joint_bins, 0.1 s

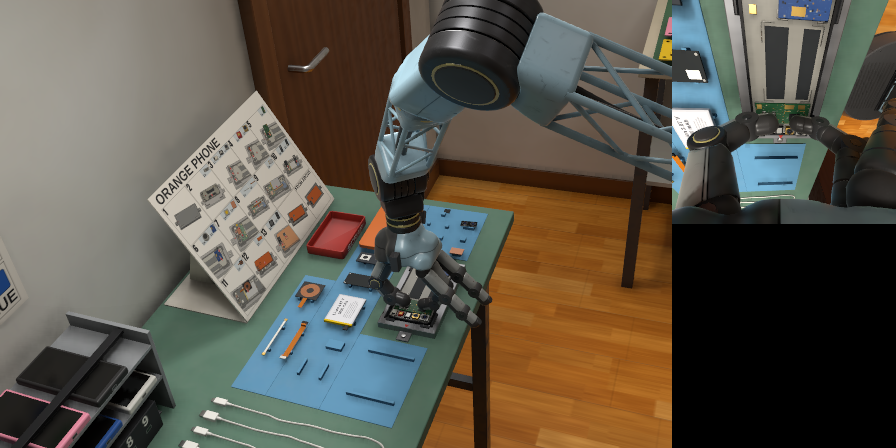R joints -10 59 -35 101 52 44 127, 687 -162 25, -6 7 -100, -100 3 6, 13, tips 0 -19 157, 30 125 157, 0 17 161, -30 121 160. Torso joints 605. Camera 310 883 1034, 36 -73 -59, -93 -36 -12

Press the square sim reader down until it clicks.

128 127 127 128 127 129 128 29 128 125 128 128 128 128 128 130 128 128 128 128 128
